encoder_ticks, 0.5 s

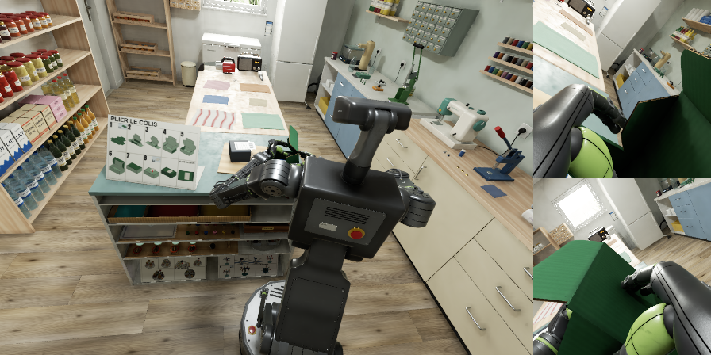R joints 70 14 -103 109 159 65 -10, 471 156 1004, 34 90 -28, 94 -30 16, 96, tips 16 -10 123, 20 99 126, 4 106 125, -13 107 122, -28 104 102. L joints 17 42 -23 99 36 -14 88, 593 213 984, 52 -83 -20, -86 -51 -9, 81, tips 14 24 116, 19 -71 127, 4 -72 125, -17 -142 101, -37 -122 87. Torso joints 441. Base. Camera -583 192 1701, 77 7 -63, 19 -97 12
2847,2212,874,3285,3857,2790,1940,96,16,-10,123,20,99,126,4,106,125,-13,107,122,-28,104,102,2239,2529,1789,3179,2455,1892,3053,81,14,24,116,19,-71,127,4,-72,125,-17,-142,101,-37,-122,87,441,0,0,2048

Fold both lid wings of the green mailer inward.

2840,2177,864,3262,3869,2827,1883,94,14,-8,123,20,97,126,4,106,126,-13,106,121,-29,104,103,2237,2552,1768,3160,2457,1912,3035,81,15,24,116,25,-74,125,5,-72,125,-17,-141,101,-37,-121,87,440,0,0,2048
